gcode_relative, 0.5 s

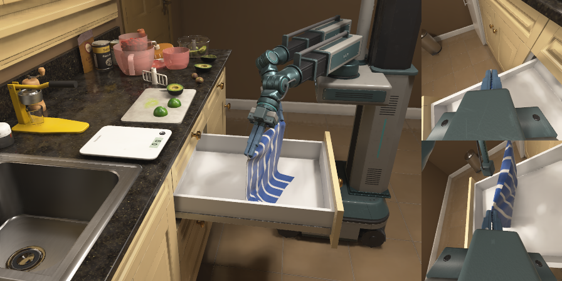R 295 563 858, -26 72 -65, 86 -13 -49, 2. L 375 815 858, 26 72 -64, 94 -34 0, 2. Camera 289 1776 1420, 18 -86 -48, -98 -19 -3

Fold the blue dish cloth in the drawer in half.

T1 G91 G1 X0.2 Y0.1 Z-3.4 A0.0 B0.0 C0.0 S4.7
T2 G91 G1 X0.3 Y-0.3 Z-3.1 A0.2 B0.0 C0.0 S4.7
